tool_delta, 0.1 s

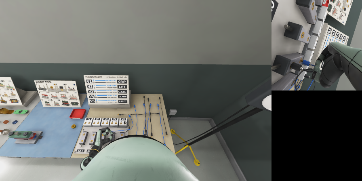R -196 798 251, 71 40 58, -63 0 78, 0, tips 23 46 129, 25 62 131, 8 54 75, -13 52 67. Base. Head 0 49. Camera 903, 0 75 66, 100 0 0

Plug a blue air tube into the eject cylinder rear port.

R502500501500500500501t501512493i503488492m500500500r500500500 B500500500
